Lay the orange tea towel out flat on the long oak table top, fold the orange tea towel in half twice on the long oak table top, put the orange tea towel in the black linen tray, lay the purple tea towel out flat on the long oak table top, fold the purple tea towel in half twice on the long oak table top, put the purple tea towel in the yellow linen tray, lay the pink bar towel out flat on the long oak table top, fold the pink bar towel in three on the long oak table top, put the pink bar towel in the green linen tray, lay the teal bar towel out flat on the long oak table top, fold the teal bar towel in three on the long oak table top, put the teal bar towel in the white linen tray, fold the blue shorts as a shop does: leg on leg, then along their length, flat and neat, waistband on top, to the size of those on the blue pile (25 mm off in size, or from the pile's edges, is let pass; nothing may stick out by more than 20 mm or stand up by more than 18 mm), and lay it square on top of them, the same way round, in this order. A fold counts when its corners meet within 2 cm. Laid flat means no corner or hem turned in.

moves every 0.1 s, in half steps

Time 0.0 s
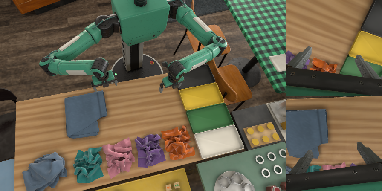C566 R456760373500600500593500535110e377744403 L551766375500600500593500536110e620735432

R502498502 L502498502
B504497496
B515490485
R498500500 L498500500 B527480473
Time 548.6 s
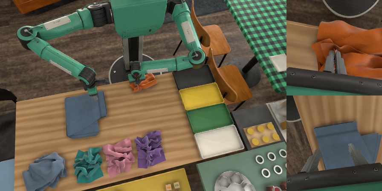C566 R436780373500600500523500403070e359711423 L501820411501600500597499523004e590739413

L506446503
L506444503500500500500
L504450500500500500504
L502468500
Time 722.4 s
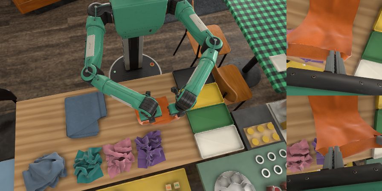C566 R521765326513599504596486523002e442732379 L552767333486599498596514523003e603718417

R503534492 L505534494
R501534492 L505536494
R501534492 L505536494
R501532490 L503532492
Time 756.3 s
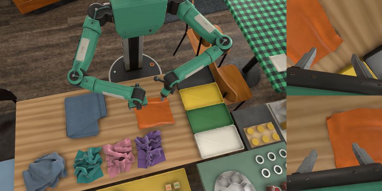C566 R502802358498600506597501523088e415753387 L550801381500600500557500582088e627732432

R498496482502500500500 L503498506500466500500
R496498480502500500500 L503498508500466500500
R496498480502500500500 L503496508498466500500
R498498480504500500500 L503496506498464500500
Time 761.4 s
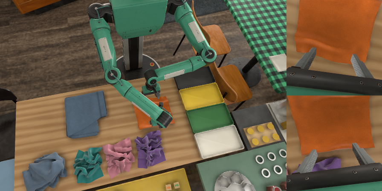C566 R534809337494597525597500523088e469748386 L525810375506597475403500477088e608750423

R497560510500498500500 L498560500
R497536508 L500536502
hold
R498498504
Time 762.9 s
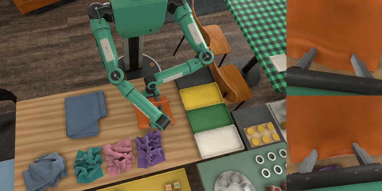C566 R534822337494597525597500524088e472752388 L525822375506597475403500476088e606755424

R498516504 L500514500498502500500
R496516504498502500500 L500516502
R496516502 L502516502
R498514502 L502514502
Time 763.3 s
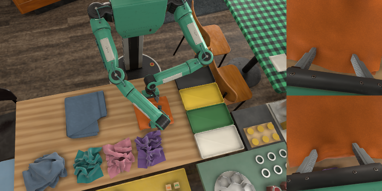C566 R534824338494597524597501523087e473753389 L525824374506596474403500477088e606756424

R498514502
hold
hold
hold
hold
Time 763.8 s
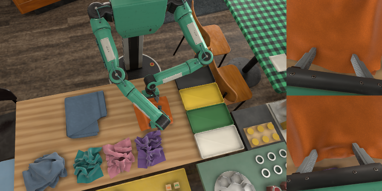C566 R534824337494597524597500523087e473753389 L525824374506596474403500477088e606756424

R496510502502500500496 L502514502502500500496
hold
R498510502500500500496
L502514502500500500496
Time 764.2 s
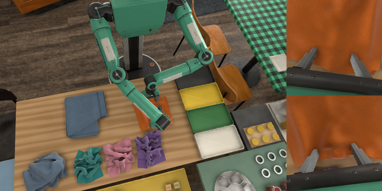C566 R534824337494597525597500523081e474753389 L525824374506596474403500477081e606756424

R498510504500500500496
L500514502502500500496
R498510504500500500496
L500514502502500500496
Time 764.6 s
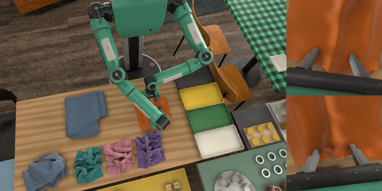C566 R534824337494597524597500523074e474753389 L525824374506596474403500477074e606756424

R496510504500500500496
L502514504500500500496
R498510504502500500496
L502514502502500500496
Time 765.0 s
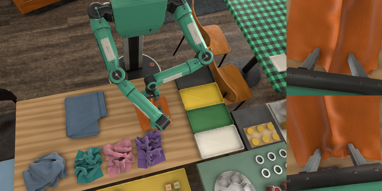C566 R534824337494597525597500523067e474753389 L525824374506596474403500477067e606756425

R498510504500502500496
L500514502500500500496
R496510504500500500496
L500514504502500500496
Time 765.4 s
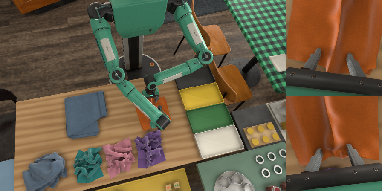C566 R534824337494597524597500523060e473753389 L525824374506596474403500477060e606756424

R498510504502500500496
L500514502502500500496
R498510504500500500496
L502514504500500500496
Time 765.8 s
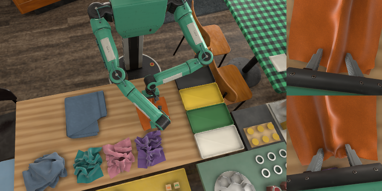C566 R534824337494597524597500523053e474753389 L525824374506596474403500477053e606756424

R496510504500500500496
L502514504502500500496
R498510504500500500496
L500514502502498500496
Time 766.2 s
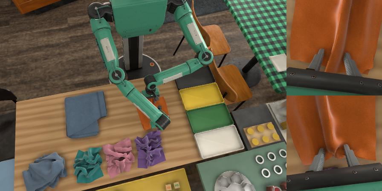C566 R534824337494597524597500523047e473753389 L526824374506596474403500477046e606756425

R498510504502500500496
L500514502500500500496
R498510504500500500496
L500514504502500500496
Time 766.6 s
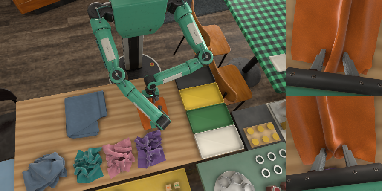C566 R534824337494597524597501523040e473753389 L525824374506596474403500477040e606756424

R498510504500502500496
L500514502500500500496
R496510504502500500496
L500514504502500500496
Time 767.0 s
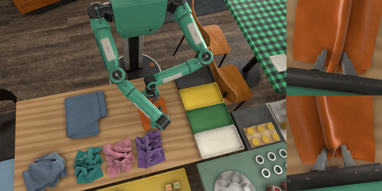C566 R534824337494597525597501523034e473753389 L525824374506596474403500477034e606756424

R498510502500500500496
L500514502502500500496
R498510504500500498496
L502514502500500500496
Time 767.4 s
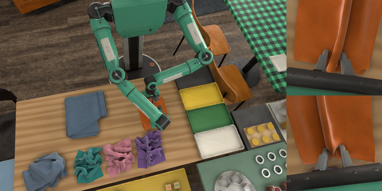C566 R534824337494597524597500523028e473753389 L525824374506596474403500477028e606756424

R498510502500500500496
L500514504502500500496
R498510504500500500496
L500514502502500500496
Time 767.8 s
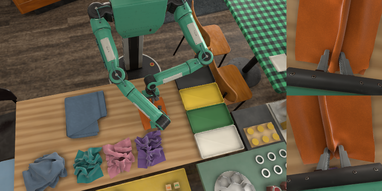C566 R534824337493597524597501523022e473753389 L526824374506596474403500477022e606756424

R498510504502502498496
L500514504500500500496
R500510504500500500496
L500514504502500500496
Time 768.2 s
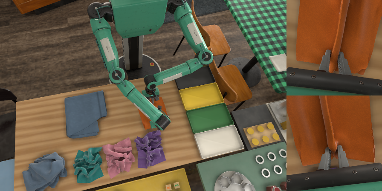C566 R534824337494597525597501523017e473753389 L526824374506596474403500477017e606756425

R498512502500500500496
L500514502502500500496
R498510502500500500496
L500514502500500500496
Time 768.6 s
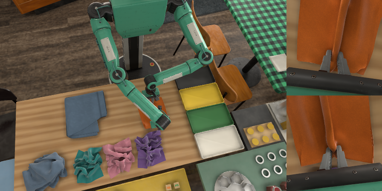C566 R534824337493597525597501523012e474753389 L526824374506596474403500477015e606756425

R496512502500500500497
L500514504502500500496
R496512502500502500497
L498514502502500500505
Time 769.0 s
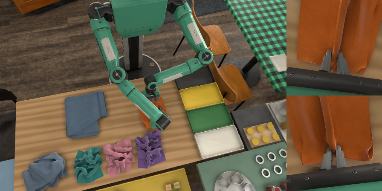C566 R534824337494597525597500523009e474753389 L526824374506596474403500477015e606756425

R496512502500500500497
hold
hold
hold
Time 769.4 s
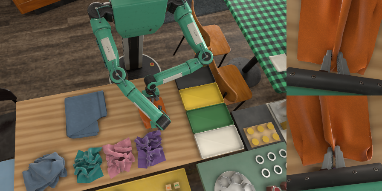C566 R534824338494597525597500523006e474753389 L526824374506596474403500477014e606756425

R496512502500500500497
L500514504500500500504
hold
R496512502500502500500 L500514504502500500504
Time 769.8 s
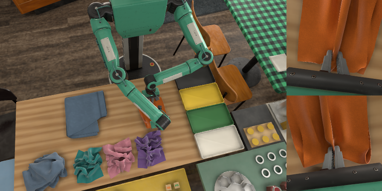C566 R534824338494597525597500524004e474753389 L526824374506596474403500477012e606756425

hold
R496512502500500500504 L500514504502500500504
hold
L500514502502500500504
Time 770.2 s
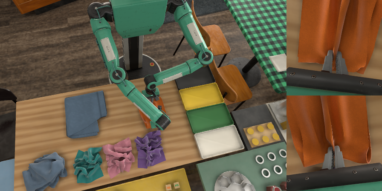C566 R534824338494597525597500524004e474753389 L525824374506596474403500478006e606756425

hold
L502514504502498500504
hold
L502514504500500498504
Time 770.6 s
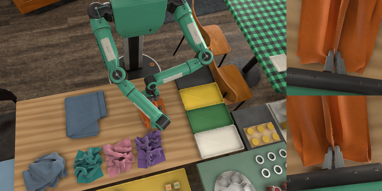C566 R534824338494597525597500524004e474753389 L525824374506596474403499477004e606756425

hold
hold
R496500502 L502502504
R496490502 L502490502
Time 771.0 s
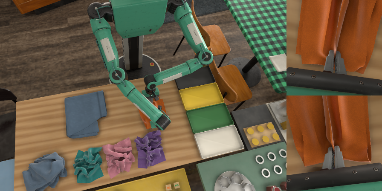C566 R534824337494597525597500524004e473753389 L526823374506596474403500477004e606756425

R498478504 L502480502502500500500
R498468504 L500470504
R498466504 L500468504
R498468504 L500468502
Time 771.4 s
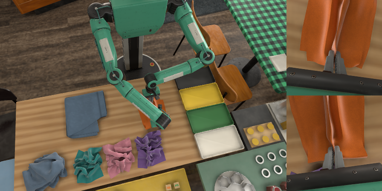C566 R534818338494597525597500523004e470751387 L526818374506596474403500477004e607754424

R497460506500502500500e490494495 L499462506
R495450510500504500500e483492492 L499452510500502500500e507474495
R495446512 L499446510
R495444510500502500500 L499442510500504500500
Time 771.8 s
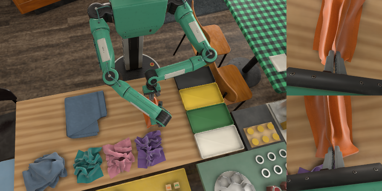C566 R533808339494597525598500521004e465749385 L526808376506596474402500478004e609749423

R495446510500504500500 L499446512
R493448511500506500500 L501448514502504500500
R484464523500514500500 L502464520502514500500
R475482534502524500500 L507482529500526498500
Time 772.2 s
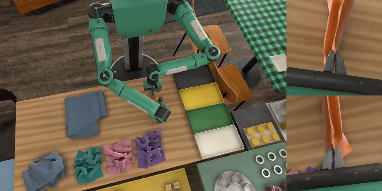C566 R531799342496597524599501513004e459746383 L526798379503597474401500487004e611744423

R470490539502530498500 L511494533500530498500
R470492539500532498500 L513494533500530500500
R470490537500532500500 L513494533500530500500
R470490537502530500500 L513492533500532500500
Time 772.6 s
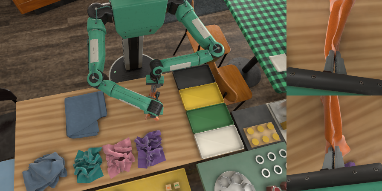C566 R525797350502597525600500490004e444750383 L529797386498596474400501509004e618742427

R470490537502530500500 L511492533500532500500
R470492537502532500500 L511492533502530500500
R470492537500532500500 L511492533502530500500e528486519
R470492537500530500500 L511492535500532500500
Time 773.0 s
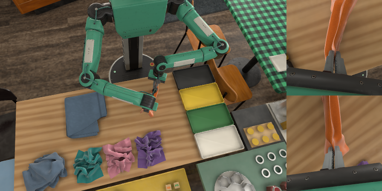C566 R519795358508597524595500468004e432753384 L532796393492597475405500532004e624740431

R472496543502530500500 L509496533502532502500
R473500552504530502500e460526514 L507500531504530504500
R474500556506532505500 L505500529506530505500
R476500558505532507500 L503498528506532505500
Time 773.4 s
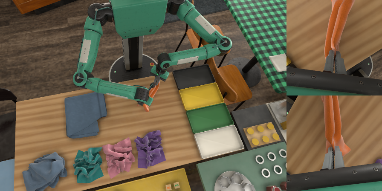C566 R513795368511596524584503447004e422758387 L533796399484597481415497553004e630739436

R476500558506530505500 L503498528504532504500
R476500558506530505500 L503498530503532506500
R474500558506530505500 L505498531505530507500
R474500556506530505500 L505498529506530505500
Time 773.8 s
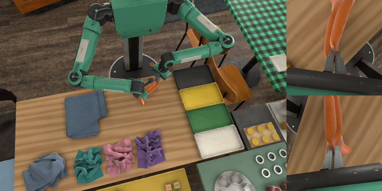C566 R508795380513596524570508429004e413761390 L534795405477597488430492571004e634739440

R474500556506532505500 L505500529504530504500
R474500556506532505500 L503500530504532504500
R474500556504530504500 L505500531504532504500e513494513
R474500556506530505500 L505498531506530505500
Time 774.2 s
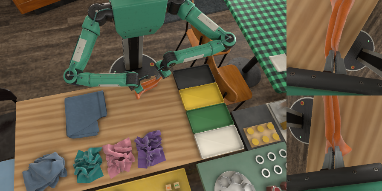C566 R503796392516596524551512415004e405763394 L535796411472596497449488585004e638739444

R476500556508526505500 L501500532510526505500
R483500555512520505500 L496504536512520505500
R485502555514516505500 L494504536514518505500
R484502557514516505500 L492502535514518503500
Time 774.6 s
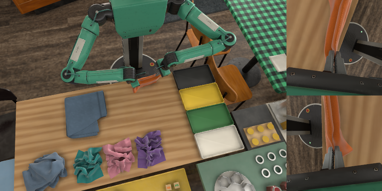C566 R499796404517594529538521410004e400766398 L534796418468594510463478590004e639740445

R484500559514518505500 L492500535514518503500
R484498557514518505500 L492500535514516505500
R486500557514516505500 L494500536514516505500
R489500553514516505500 L497500534512516505500
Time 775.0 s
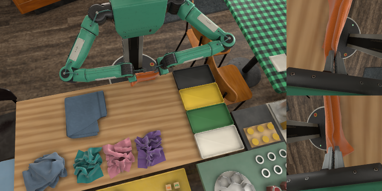C566 R496796416517592536525531408004e397768401 L533797425467592523475468592004e638742445

R493498533 L498500522508512503500
R497498514
L500498502
hold
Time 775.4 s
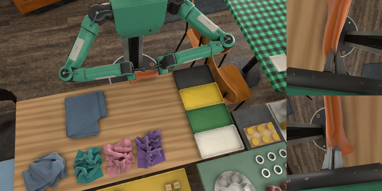C566 R495796419518591538522534409004e396769402 L533797427467591526479466592004e638742445

hold
hold
R500498500
hold
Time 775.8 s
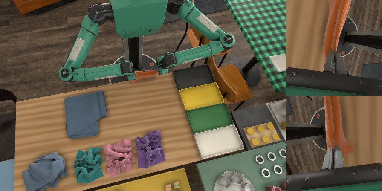C566 R495796418517591538522534408004e396769402 L533797427467591526479466592004e638742445

hold
hold
hold
hold
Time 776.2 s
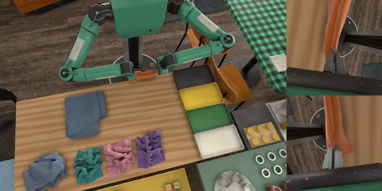C566 R495796418517591538522534408004e396769402 L533797427467591526479466592004e638742445

hold
hold
hold
hold
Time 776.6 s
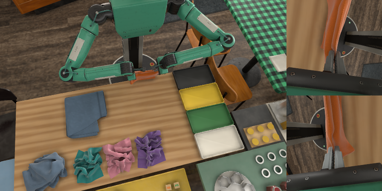C566 R495796418518591538522534408004e396769402 L533797427467591526479466592004e638742445

hold
hold
hold
hold
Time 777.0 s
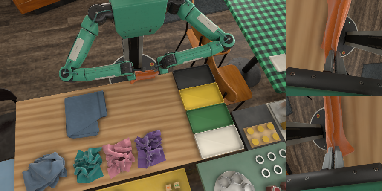C566 R495796418518591538522534408004e396769402 L533797427467591526479466592004e638742445

hold
hold
hold
hold
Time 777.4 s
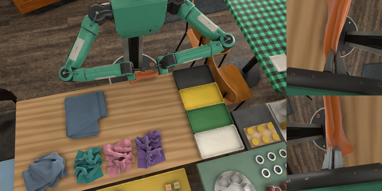C566 R495796418518591538522534408004e396769402 L533797427467591526479466592004e638742445

R494500520510502503500 L496502524508500501500
R488502539518502504500 L492502543516500504500
R485504551520500504500 L491504553520500506500
R487504555520500506500 L491504553520500506500
